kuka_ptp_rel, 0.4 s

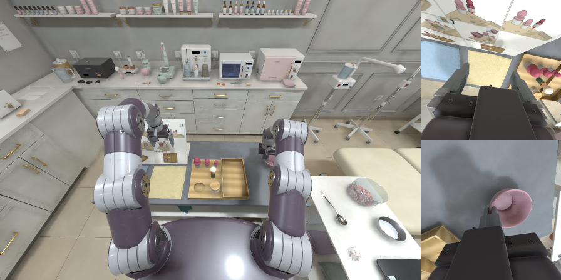R joints 15 65 -4 81 -15 38 10, 532 -350 53, -3 -15 -99, -23 -96 16, 4. L joints 9 37 9 80 0 53 -9, 530 264 204, 0 0 -100, 0 -100 0, 94. Torso joints 788. Base. Head 0 48. Camera 22 0 803, 67 0 -75, 0 -100 0

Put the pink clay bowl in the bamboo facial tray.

R: PTP_REL {A1 -2.91, A2 -8.78, A3 1.19, A4 8.61, A5 -0.64, A6 -1.21, A7 0.31}
R: GRIP(0.2)
L: PTP_REL {A1 0.05, A2 -0.17, A3 0.05, A4 0.19, A5 0.02, A6 -0.10, A7 -0.06}
